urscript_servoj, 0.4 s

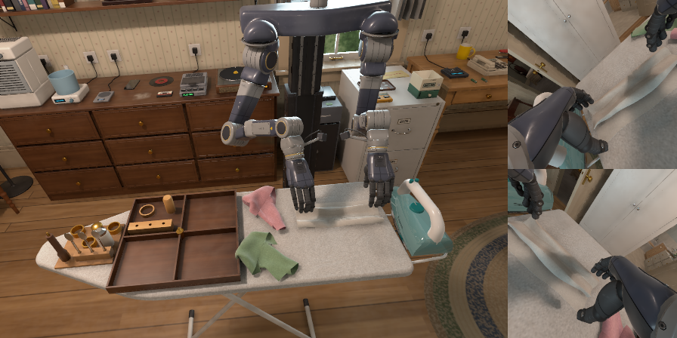R joints 47 29 -74 109 11 -78 28, 488 -118 938, 7 1 -100, 99 14 7, 79, tips 15 0 124, 21 94 125, 4 94 125, -13 95 122, -27 93 107. L joints -11 13 -5 108 -4 -80 8, 493 96 939, 7 -1 -100, -99 14 -7, 80, tips 15 1 124, 21 -94 125, 4 -94 125, -13 -95 122, -27 -94 107. Torso joints 644. Base. Camera 1173 -302 1649, -77 3 -64, 8 100 -5
servoj([0.8237, 0.5012, -1.2994, 1.9064, 0.1851, -1.3643, 0.4956]) # right
rq_move(44) # right
set_thumb([0.015, 0.000, 0.124]) # right
set_index([0.021, 0.094, 0.125]) # right
set_middle([0.004, 0.094, 0.125]) # right
set_ring([-0.013, 0.095, 0.122]) # right
set_little([-0.027, 0.093, 0.107]) # right
servoj([-0.1882, 0.2306, -0.0956, 1.8772, -0.0749, -1.3936, 0.1362]) # left
rq_move(43) # left
set_thumb([0.015, 0.001, 0.124]) # left
set_index([0.021, -0.094, 0.125]) # left
set_middle([0.004, -0.094, 0.125]) # left
set_ring([-0.013, -0.095, 0.122]) # left
set_little([-0.027, -0.094, 0.107]) # left
set_torso([0.644])
set_base([0.000, 0.000, 0.0000])

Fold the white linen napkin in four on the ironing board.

servoj([0.6735, 0.6200, -1.1926, 1.8403, 0.3270, -1.5314, 0.5418]) # right
set_middle([0.004, 0.095, 0.125]) # right
set_ring([-0.013, 0.094, 0.121]) # right
servoj([-0.2026, 0.3460, -0.0981, 1.8112, -0.0531, -1.5950, 0.1404]) # left
rq_move(42) # left
set_little([-0.027, -0.095, 0.107]) # left
set_base([0.000, 0.000, 0.0003])
